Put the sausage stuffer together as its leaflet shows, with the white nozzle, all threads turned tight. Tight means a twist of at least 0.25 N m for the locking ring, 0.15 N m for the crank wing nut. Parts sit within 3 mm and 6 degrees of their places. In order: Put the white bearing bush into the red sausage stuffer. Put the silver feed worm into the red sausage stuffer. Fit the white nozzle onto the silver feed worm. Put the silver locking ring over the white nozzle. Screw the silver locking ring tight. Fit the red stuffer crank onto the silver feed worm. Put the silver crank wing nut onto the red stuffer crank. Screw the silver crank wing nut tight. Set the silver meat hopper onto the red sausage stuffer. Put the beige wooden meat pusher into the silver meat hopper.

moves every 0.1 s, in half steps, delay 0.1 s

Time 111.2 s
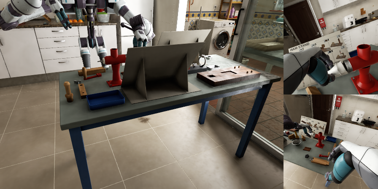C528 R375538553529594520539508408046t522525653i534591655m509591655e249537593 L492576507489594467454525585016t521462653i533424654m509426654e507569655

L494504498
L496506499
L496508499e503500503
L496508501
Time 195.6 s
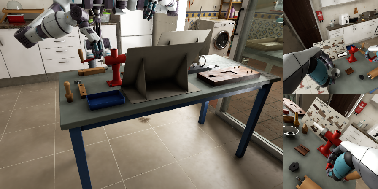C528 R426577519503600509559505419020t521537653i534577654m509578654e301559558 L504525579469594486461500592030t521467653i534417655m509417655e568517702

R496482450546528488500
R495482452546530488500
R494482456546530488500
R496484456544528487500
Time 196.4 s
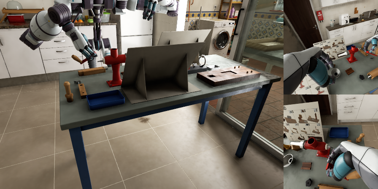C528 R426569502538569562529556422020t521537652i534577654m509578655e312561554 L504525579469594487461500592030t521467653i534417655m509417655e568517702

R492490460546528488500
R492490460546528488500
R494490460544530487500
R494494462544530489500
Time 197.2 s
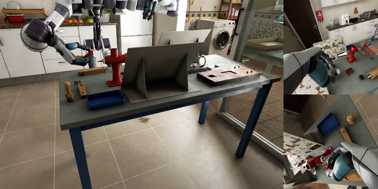C528 R425566484575510566518592466020t521537653i534577654m509578655e321565553 L504525579469594487460500592030t521467653i534417655m509417655e568517702

R510568470534522492500
R525554487520514496500
R537522504509506499500
R528502509
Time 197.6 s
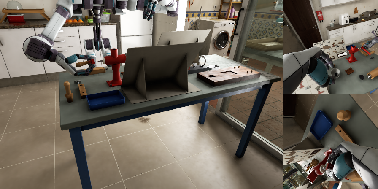C528 R429576479583493556520596483020t521537653i534577654m509578655e326571556 L504525579469594487461500592030t521467653i534417655m509417655e568517702

hold
R499500502
R498502499500500500500t506531489
hold
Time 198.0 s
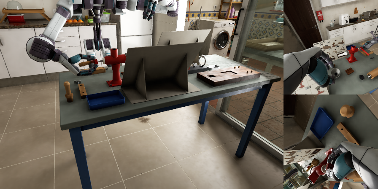C528 R432576480583493556520597483020t521537653i534577654m509578655e328572556 L504525579469594487461500592030t521467653i534417655m509417655e568517702

hold
R503498505501502503500
R504500508503504503500
R506502506
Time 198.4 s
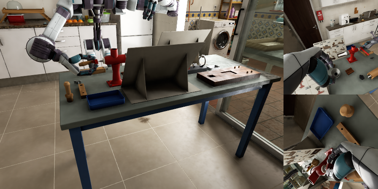C528 R432576481583493555519597484020t522538653i534577654m509578655e328572556 L504525579469594487461500592030t521467653i534417655m509417655e568517702

R507502504
hold
R502500501
hold
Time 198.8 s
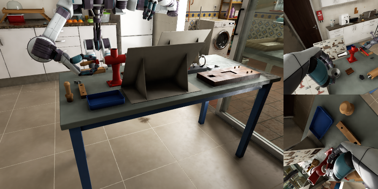C528 R433577481584493554519597484020t522538653i534577654m509578655e328573557 L504525579469594487461500592030t521467653i534417655m509417655e568517702

hold
R506500502
R512502502
R514502503
R510500501
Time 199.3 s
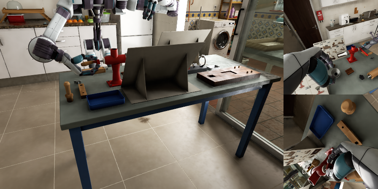C528 R435577482584493554519597484020t522537653i534577654m509578654e328573557 L504525579469594487461500592030t521467653i534417655m509417655e568517702

R506502502
R504502501
R503502503501502503500
R504500506499504504500
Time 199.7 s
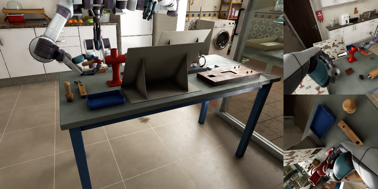C528 R436577482584493554518597484020t522537653i534577654m509578654e329573557 L504525579469594487461500592030t521467653i534417655m509417655e568517702

R502498507498512506500
R501496511497518509500
R500494513496520511500
R501494511497518509500
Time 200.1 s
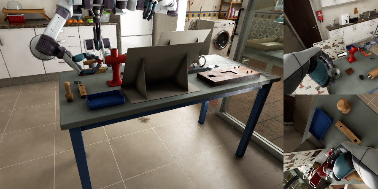C528 R436576483589498546512597481020t522537653i534577654m510578654e325575559 L504525579469594487461500592030t521467653i534417655m509417655e568517702

R500496506498512506500
hold
hold
R505500504
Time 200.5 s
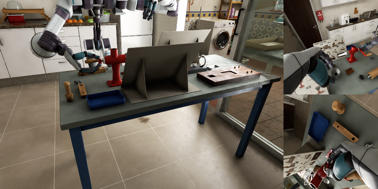C528 R436576484592502539507597479020t522537653i534577654m510578654e321576561 L504525579469594487460500592030t521467653i534417655m509417655e568517702

R509500505e499494496
R509500505e499494496
R507498504e503498499
R508498507
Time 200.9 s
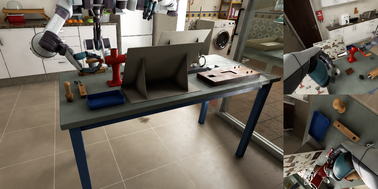C528 R438576484592502539507597479020t522537653i534577654m510578654e320575561 L504525579469594487461500592030t521467653i534417655m509417655e568517702

R508498507
R507498504
hold
hold
hold
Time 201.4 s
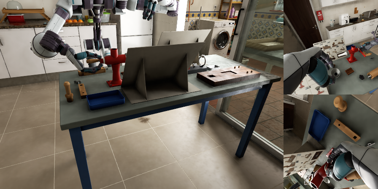C528 R439576485592502539507597479020t522537653i534577655m510578654e321576561 L504525579469594487461500592030t521467653i534417655m509417655e568517702

R501498503472498489500
R501498503444498477500
R499500504434500472500t505528489i497483494m498484493
R499500502432502471500
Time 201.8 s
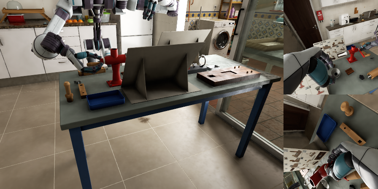C528 R439576485592503540517587454014t524541652i534576654m509576654e319579565 L504525579468594487461500592030t521467653i534417655m509417655e568517702

R502500501432502469500
R500500500432502469500
R499500502434502470500
R500500500438502471500t502530488
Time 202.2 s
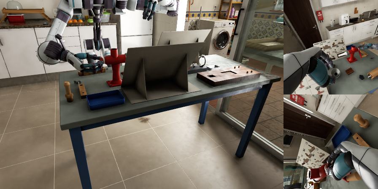C528 R439576485592503538532549419016t525540652i534577655m508576654e318591578 L504525579468594487461500592030t521467653i534417655m509417655e568517702

R500502500460502480500
hold
hold
hold
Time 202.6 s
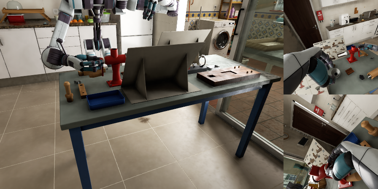C528 R439576485593502537535525410018t524538653i534577655m508576654e323598585 L504525579469594487461500592030t521467653i534417655m509417655e568517702

hold
Rt500517495i498490497m500492497
Rt500501500i500499500m500499500
Rt500500499i500501500m500501500
Rt500500499
Ri500500499m500500499
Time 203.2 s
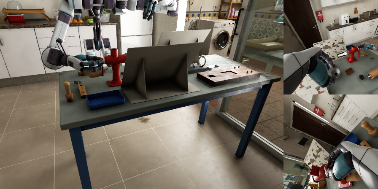C528 R439576485593501537535525410023t524535653i534579655m508578655e323598586 L504525579469594487461500592030t521467653i534417655m509417655e568517702

Rt501500500i500500499m500500499
Rt500496500i500504499m500504499
Rt498492501i500509500m500509500
Rt497489501i500513500m501514500
Rt498490500
